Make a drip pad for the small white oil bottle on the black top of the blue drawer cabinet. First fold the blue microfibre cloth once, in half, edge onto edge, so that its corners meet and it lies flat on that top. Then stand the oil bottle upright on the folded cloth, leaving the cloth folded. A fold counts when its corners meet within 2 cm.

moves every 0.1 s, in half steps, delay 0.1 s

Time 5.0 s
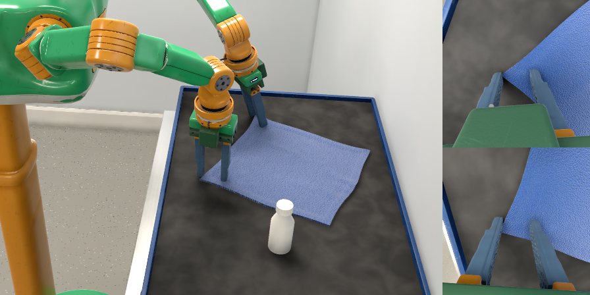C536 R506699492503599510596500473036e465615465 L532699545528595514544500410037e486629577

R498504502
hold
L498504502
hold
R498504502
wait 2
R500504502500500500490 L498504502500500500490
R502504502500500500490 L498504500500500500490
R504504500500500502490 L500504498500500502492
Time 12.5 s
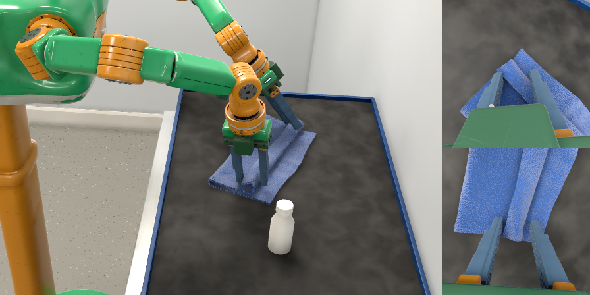C536 R525695483515598514595490472036e469621465 L550693534559581497535472411036e486631575

R500460502505514494504e487492489 L500464502
R498452496509522493500 L496456504500498502500
R497450486513530491509 L494450503499498506500
R497456474513532489500 L489450507501500508500
R494466461513532491509 L487452513501500508500
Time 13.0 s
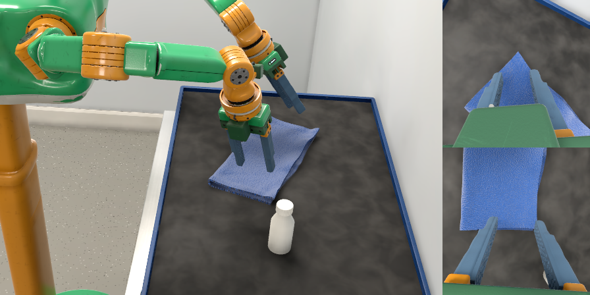C536 R526684481525595518587486453049e463618461 L550682533556583497536473411036e485627575

R493474453513532491500 L482458520499500506500
R493478451513534491509 L475464526499500506500
R493480451513534491500 L469470533501500508500
R493482447511534489509 L464474537501500510500
R491484447511532489500 L464478539501498510500
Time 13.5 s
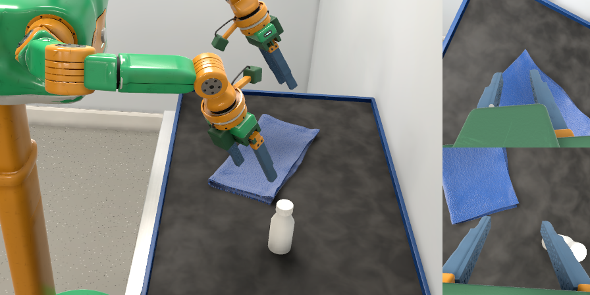C536 R525677468540589521567488427076e451619453 L544671539550587497537476411036e484619581

R491486445511534491504 L462482538501498510500e491476531
R494488443511534491500 L462486538501500508500
R496488443511534489500 L462486540501500508500
R498492443513534489500 L462486540501498510500
R503500446513534491500 L462488540501498510500
